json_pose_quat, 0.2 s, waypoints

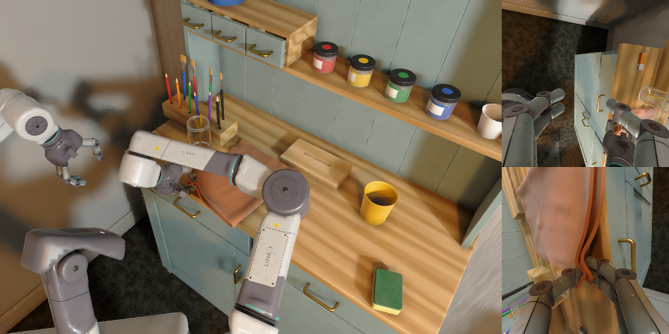R 712 -185 850, 43 -51 -74, -45 59 -67, 0, tips 0 -10 147, 12 7 148, -12 8 147. L 699 76 961, 24 -25 -94, 66 -67 35, 61, tips 0 39 145, 12 -38 147, -12 -39 147. Camera -78 -240 1727, 68 -11 -72, -14 -99 2
{"right": {"position": [0.712, -0.185, 0.850], "rotation": [0.131, -0.304, 0.882, -0.334], "gripper": 0.000, "thumb": [0.000, -0.010, 0.147], "index": [0.012, 0.007, 0.148], "middle": [-0.012, 0.008, 0.147]}, "left": {"position": [0.699, 0.076, 0.961], "rotation": [0.162, 0.911, 0.374, 0.066], "gripper": 0.061, "thumb": [0.000, 0.039, 0.145], "index": [0.012, -0.038, 0.147], "middle": [-0.012, -0.039, 0.147]}}

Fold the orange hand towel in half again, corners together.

{"right": {"position": [0.710, -0.183, 0.848], "thumb": [0.000, 0.003, 0.141], "index": [0.012, -0.003, 0.143], "middle": [-0.012, -0.002, 0.143]}, "left": {"gripper": 0.060, "index": [0.012, -0.039, 0.147], "middle": [-0.012, -0.038, 0.147]}}
